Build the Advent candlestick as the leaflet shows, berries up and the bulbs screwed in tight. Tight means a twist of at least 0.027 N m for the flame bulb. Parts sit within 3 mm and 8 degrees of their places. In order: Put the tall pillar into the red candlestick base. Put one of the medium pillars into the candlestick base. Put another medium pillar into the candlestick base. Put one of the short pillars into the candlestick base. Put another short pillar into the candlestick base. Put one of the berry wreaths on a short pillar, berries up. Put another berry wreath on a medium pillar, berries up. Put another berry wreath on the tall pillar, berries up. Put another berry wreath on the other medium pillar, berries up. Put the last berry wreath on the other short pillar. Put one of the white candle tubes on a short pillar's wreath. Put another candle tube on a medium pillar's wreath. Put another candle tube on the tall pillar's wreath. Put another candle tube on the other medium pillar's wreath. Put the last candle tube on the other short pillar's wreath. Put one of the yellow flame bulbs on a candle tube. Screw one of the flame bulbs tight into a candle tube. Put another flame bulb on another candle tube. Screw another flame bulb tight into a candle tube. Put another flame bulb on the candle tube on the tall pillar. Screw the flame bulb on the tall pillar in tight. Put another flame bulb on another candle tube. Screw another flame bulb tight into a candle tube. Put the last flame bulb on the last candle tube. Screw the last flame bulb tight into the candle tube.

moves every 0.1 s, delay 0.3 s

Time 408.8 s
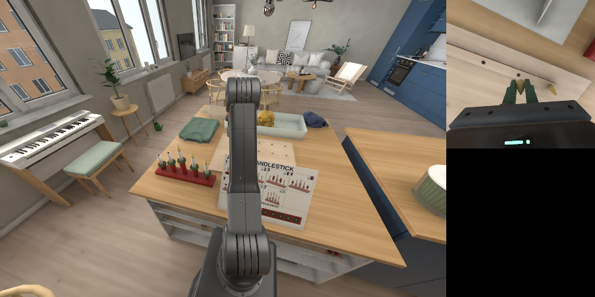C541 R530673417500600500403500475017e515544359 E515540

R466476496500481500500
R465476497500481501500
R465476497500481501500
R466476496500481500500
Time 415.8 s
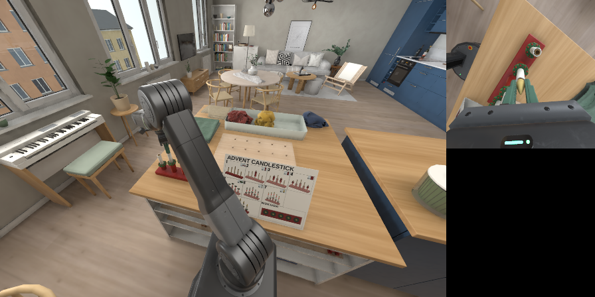C541 R423641406500600500469500595017e467541336 E515540

R501501499500533500507
R501501499500513500500
R501501499500503500500
hold
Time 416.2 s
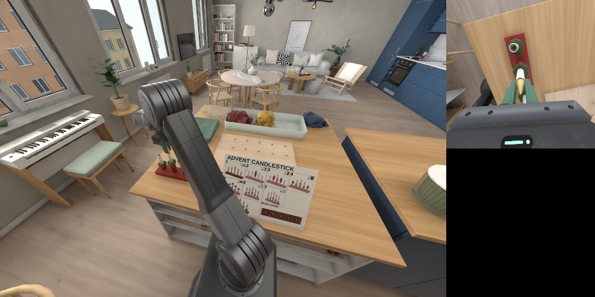C541 R423641406500600500551500586017e467541336 E515540

hold
hold
hold
R501499499500478500500
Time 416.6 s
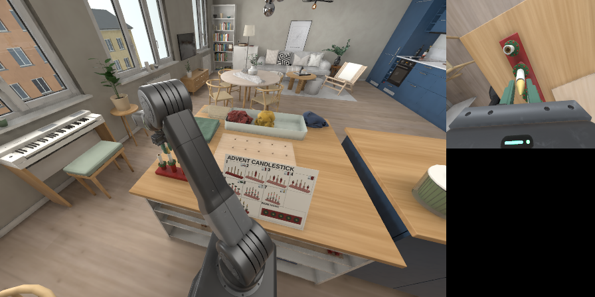C541 R423642406500600500555500583024e467541336 E515540

R501499499500456500500
R501500499500447500500
R500500499500446500500
R500499499500446500500
R501498499500447500500
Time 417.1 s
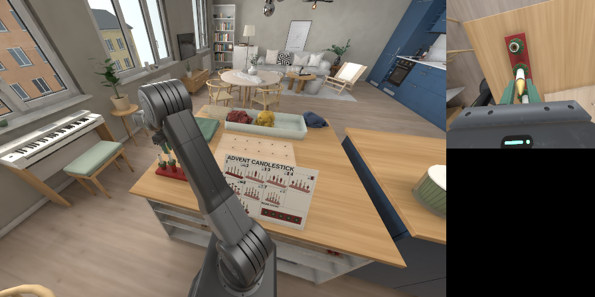C541 R423642406500600500527500596024e467541336 E515540

R501499499500447500500
R501499499500446500500
R501499499500446500500
R501499499500446500500
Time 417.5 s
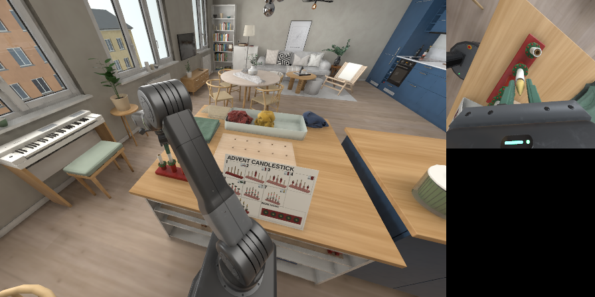C541 R423642406500600500450500586024e467541336 E515540

R501500499500447500500
R501500499500447500500
R501499499499446500500
R501499498500446500500
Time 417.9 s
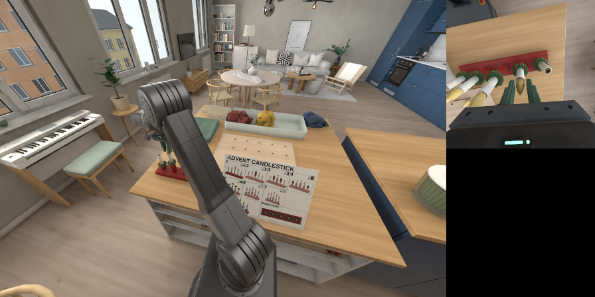C541 R423642406500600500401500514024e467541336 E515540

R501500499500446500500
R501499499500447500500
R501499499500447500500
R501499499500446500500
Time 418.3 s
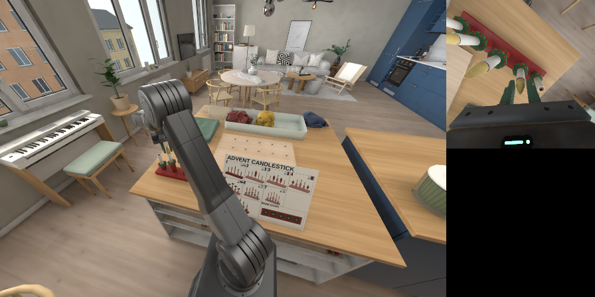C541 R423642406500600500415500447024e467541336 E515540

R501499499500446500500
R500499499500446500500
R501499499500447500500
R501499498500447500500
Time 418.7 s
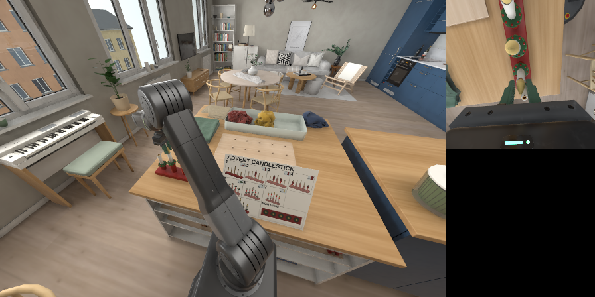C541 R423642406500600500479500402024e467541336 E515540

R501499499500446500500
R500499499500446501500
R501499499500446501500
R501499499501447500500
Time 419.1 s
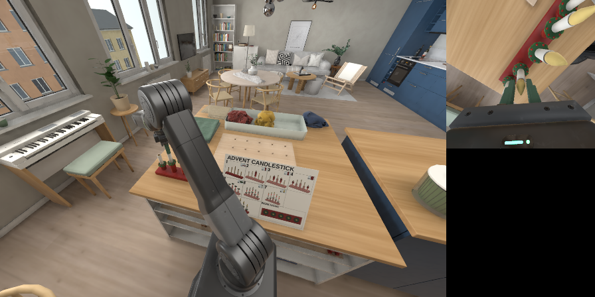C541 R423642406500600500555499417024e467541336 E515540

R501499499501447500500
R500499498500450500491
R501499499500468500500
R500499499500487500500
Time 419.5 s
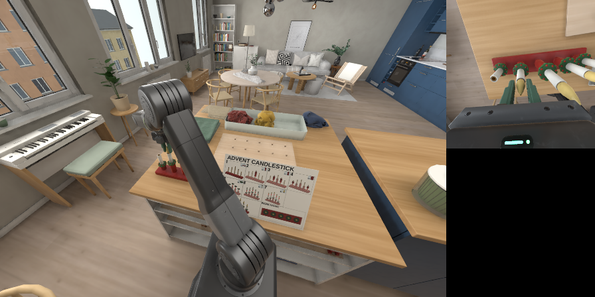C541 R423642406500600500600500492024e467541336 E515540

hold
R501499499
hold
hold
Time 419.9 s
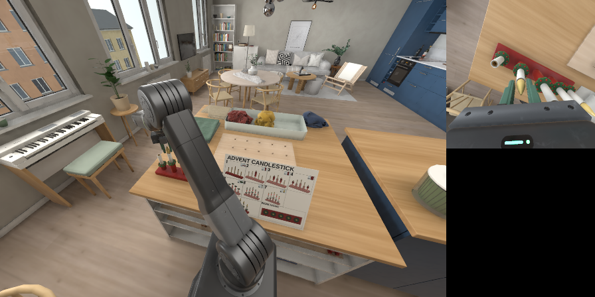C541 R423642406500600500595500530024e467541336 E515540

hold
hold
hold
R500499499500522500500
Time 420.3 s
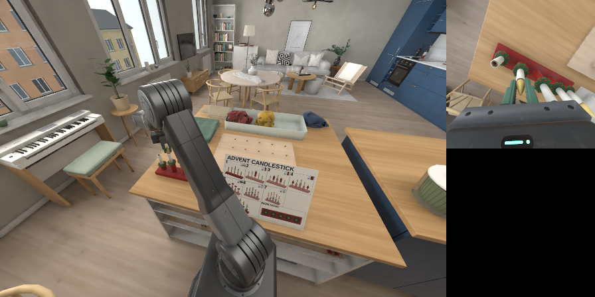C541 R423642406500600500595500531018e467541336 E515540

R500499499500545500500
R500499499500553500500
R500499499500554501500
R500499499501554500500
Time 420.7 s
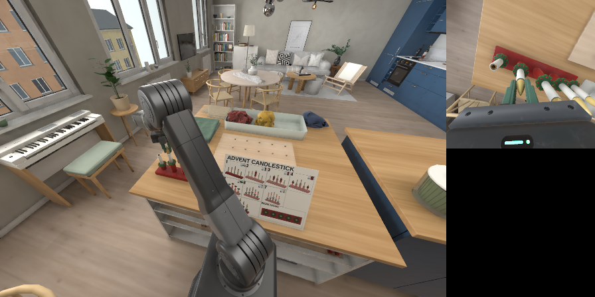C541 R423642406501600500600499499017e467541336 E515540

R500500499500554500500
R500500499500554500500
R500500499500554500500
R500500499500554500500
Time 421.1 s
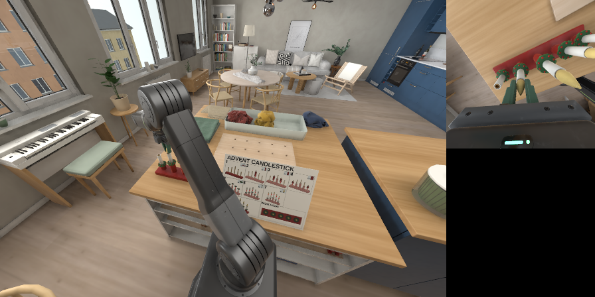C541 R423642406501600500576500435018e467541336 E515540

R500500499500554501500
R500499498501554501500
R500499498501554500500
R500499499500553500500
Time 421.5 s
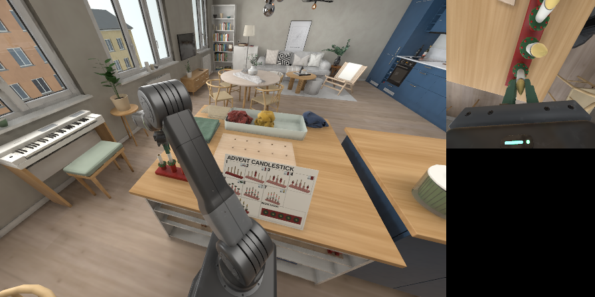C541 R423642406500600500506499400017e467541336 E515540

R500499499500553500500
R500499499500554501500
R500499499500554501500
R500499499500554500500
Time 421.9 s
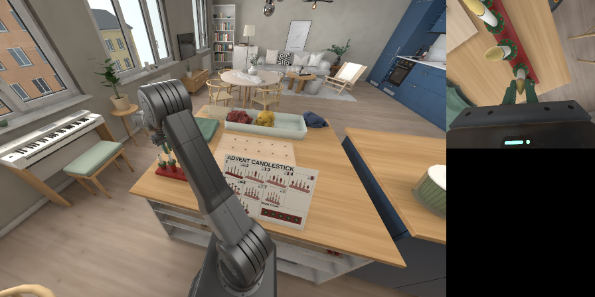C541 R423642406500600500433500426018e467541336 E515540

R500499499500554500500
R500499499500554501500
R500499499501553501500
R500499499500553500500
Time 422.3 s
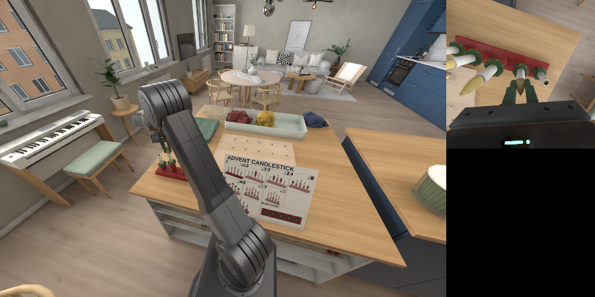C541 R423642406501600500400501497018e467541336 E515540

R500499499500554500500
R500499499500554500500
R500499499501553500500
R500499499501554501500
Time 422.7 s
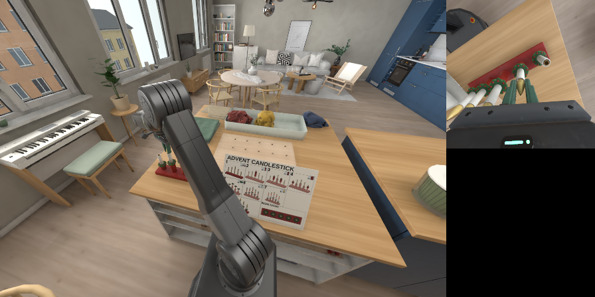C541 R423642406500600500428501570018e467541336 E515540

R500499499500554501500
R500499499500554500500
R500499499500550500507
R500499499500532501500
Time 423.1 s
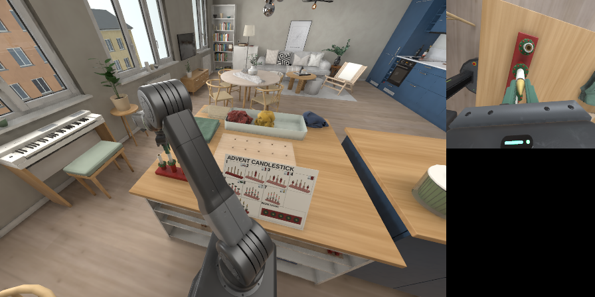C541 R423642406500600500510500599018e467541336 E515540

R500499499500512501500
hold
hold
hold
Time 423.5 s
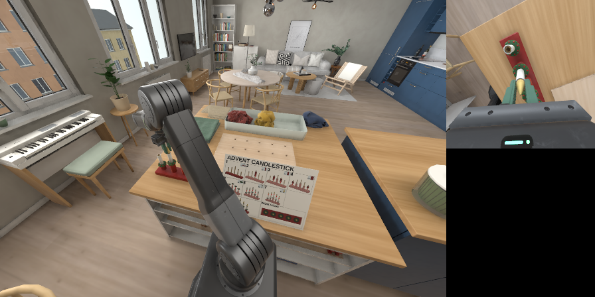C541 R423642406500600500555500583018e467541336 E515540

hold
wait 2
R501499499501478500500
R501499499501456500500
R501499498500447500500
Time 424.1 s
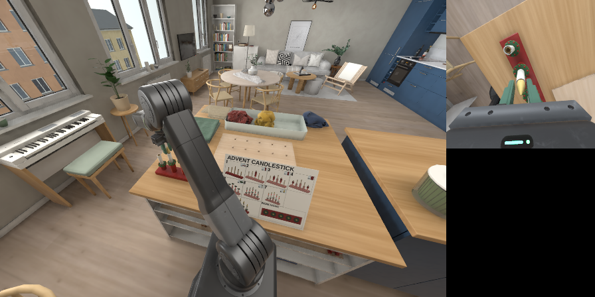C541 R423642406500600500555500583025e467541336 E515540

R501499499500447500500
R501499499500446500500
R501499499500446500500
R501499499500447500500
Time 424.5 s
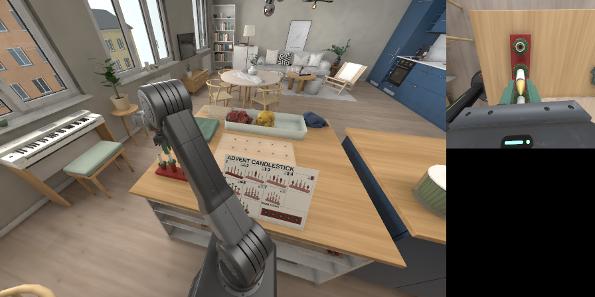C541 R423642406500600500507500600025e467541336 E515540

R501499499500447500500
R501499499500446500500
R500499499500446500500
R501499499500446500500
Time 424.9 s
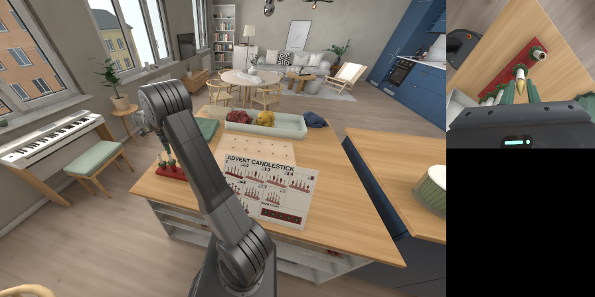C541 R423642406500600500434500575025e467541336 E515540

R501499499500446500500
R501499499500447500500
R501500499500447500500
R501500499500446500500
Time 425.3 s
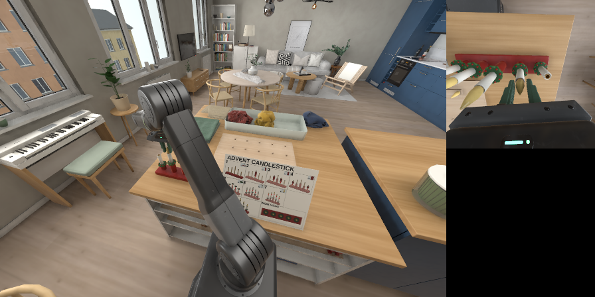C541 R423642406500600500400500504025e467541336 E515540

R501499499500446500500
R501499499500447500500
R501499499500447500500
R501499499500446500500
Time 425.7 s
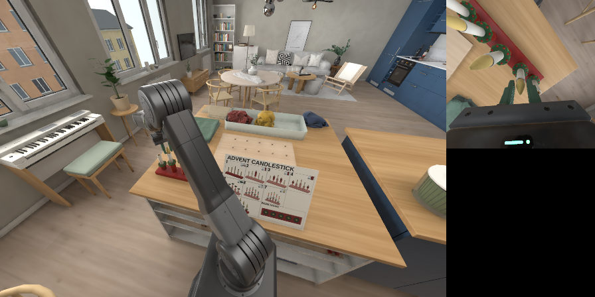C541 R423642406500600500427500431025e467541336 E515540

R501499499500446500500
R501499499500447500500
R500499498500447501500
R500499498500446501500
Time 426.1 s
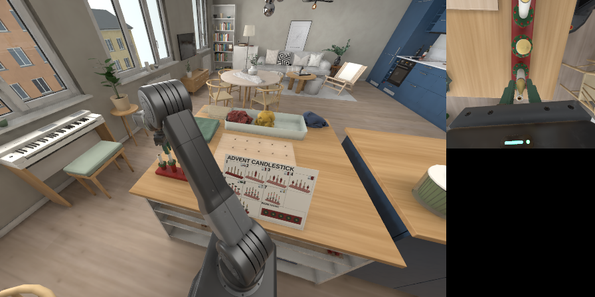C541 R423642406500600499499499400025e467541336 E515540

R501498499501446500500
R501498500501446500500
R501499499500446500500
R501500499500447500500
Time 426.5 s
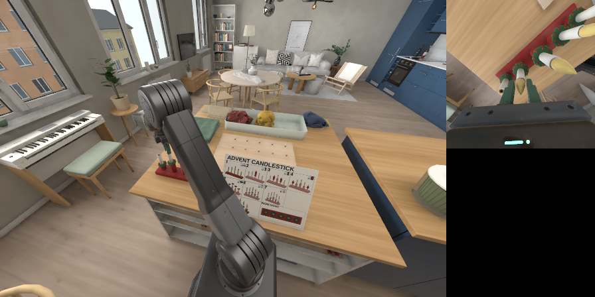C541 R423642406500600499571500429025e467541336 E515540

R501499499500450500491
R501499499500468500500
R500499499500488500500
hold
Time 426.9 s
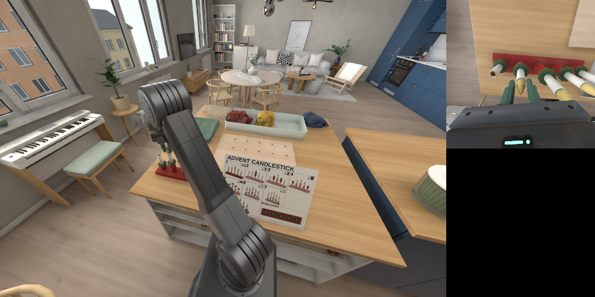C541 R423642406500600500600500501025e467541336 E515540

hold
hold
hold
hold
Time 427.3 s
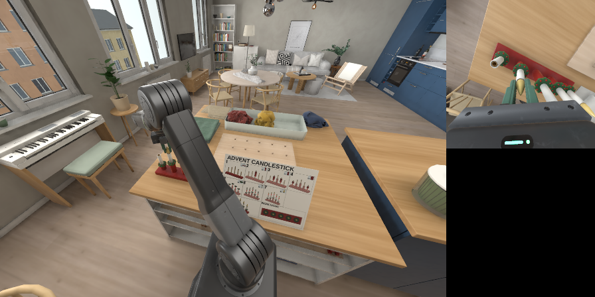C541 R423642406501600500595499530018e467541336 E515540

R500499499500522501500
R500499499500544501500
R500499498500553500500
R500499498500554500500
R500499499500555500500
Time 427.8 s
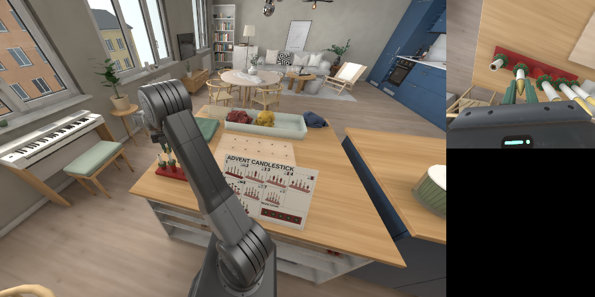C541 R423642406500600500600500509018e467541336 E515540

R500499499500555500500
R500499499500555500500
R499499499501554500500
R499499499501554500500
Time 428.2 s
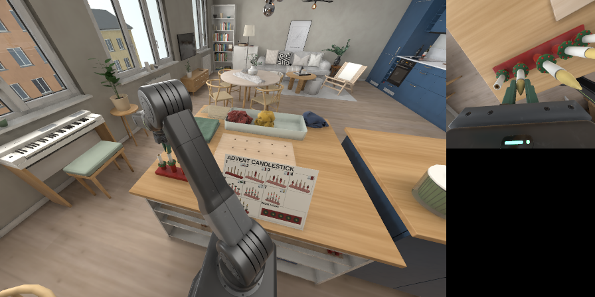C541 R423642406500600500576499435018e467541336 E515540

R499499499500555501500
R500500499500555501497
R500500499500554501500
R500500499500554500500
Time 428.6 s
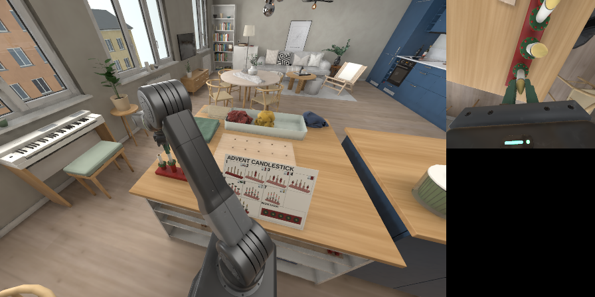C541 R423642406501600500506500400018e467541336 E515540

R500500499500555500500
R500500499501554500500
R500500499501554501500
R500500499500554501500
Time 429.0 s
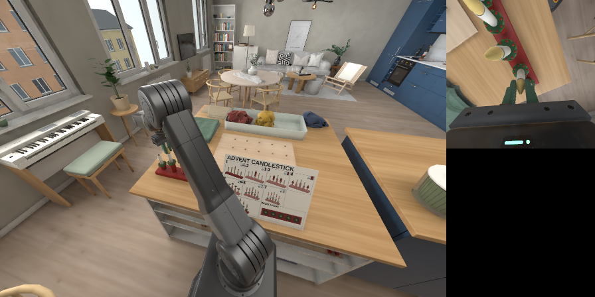C541 R423642406501600500433500426018e467541336 E515540

R500500499500554500500
R500500499500554500500
R500500499500554501500
R500500499500554501500
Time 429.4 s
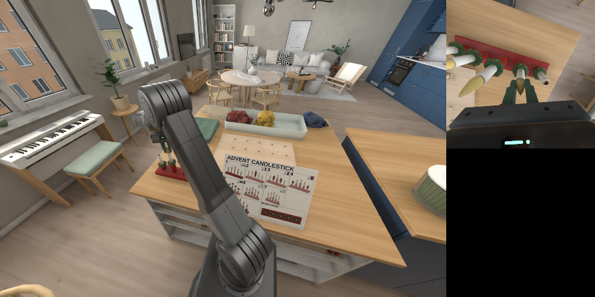C541 R423642406500600500400500497017e467541336 E515540

R500500499500553500500
R500500499500553500500
R500500499501554500500
R500500499501554500500
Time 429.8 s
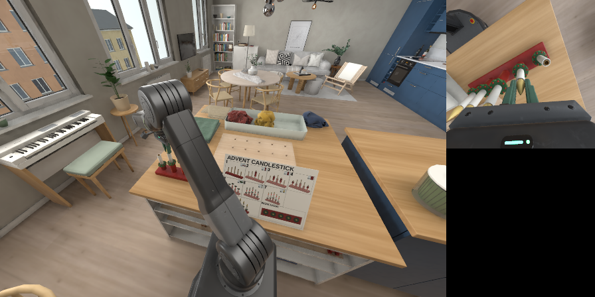C541 R423642406500600500429500570017e467541336 E515540

R501500499500553501500
R500500499500553501500
R500500499500550500507
R500500499500532500500
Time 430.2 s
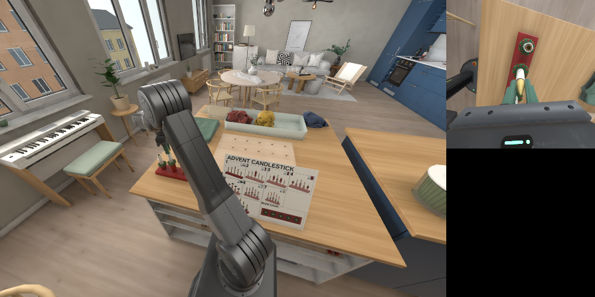C541 R423643406501600500500500600017e467541336 E515540

R500500499500513500500
hold
hold
hold
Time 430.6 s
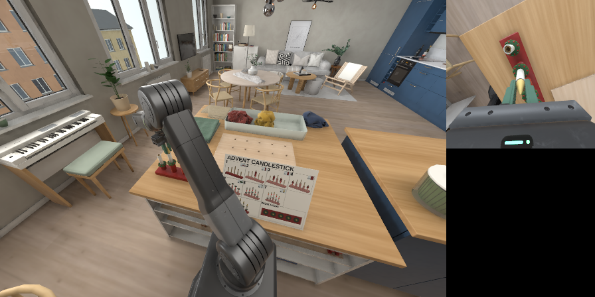C541 R423643406500600500555500583017e467541336 E515540

hold
hold
hold
R501498499501478500500
